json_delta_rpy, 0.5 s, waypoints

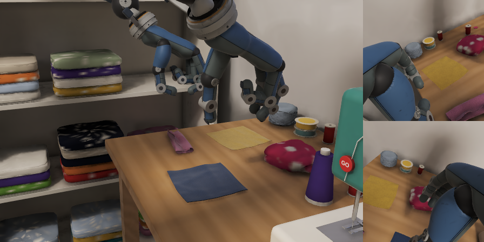R 726 -20 912, 1 20 -98, 100 -4 0, 90, tips 27 17 198, 42 133 200, 11 134 200, -19 64 106. L 732 300 866, -3 -30 -96, -98 21 -3, 15, tips 29 -47 176, 31 -104 178, 10 -70 120, -18 -64 107. Camera 324 -689 1157, 36 87 -33, 93 -38 0

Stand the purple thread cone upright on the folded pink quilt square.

{"right": {"position": {"x": 63.6, "y": -124.4, "z": 10.8}, "rotation": {"roll": -8.1, "pitch": 0.1, "yaw": -5.3}, "grip": 0.51, "thumb": {"thumb_x": 0.1, "thumb_y": 9.6, "thumb_z": 0.0}, "index": {"index_x": 0.0, "index_y": -5.9, "index_z": 0.0}, "middle": {"middle_x": 0.0, "middle_y": -6.2, "middle_z": -0.3}, "ring": {"ring_x": 0.0, "ring_y": 0.3, "ring_z": -2.8}}, "left": {"position": {"x": 39.0, "y": 15.1, "z": 11.6}, "rotation": {"roll": 2.6, "pitch": -0.9, "yaw": 1.1}, "thumb": {"thumb_x": 0.1, "thumb_y": 0.8, "thumb_z": 0.9}, "index": {"index_x": -0.1, "index_y": 0.2, "index_z": -0.1}, "middle": {"middle_x": -0.3, "middle_y": 0.5, "middle_z": -0.6}, "ring": {"ring_x": 0.0, "ring_y": -0.4, "ring_z": -0.5}}}
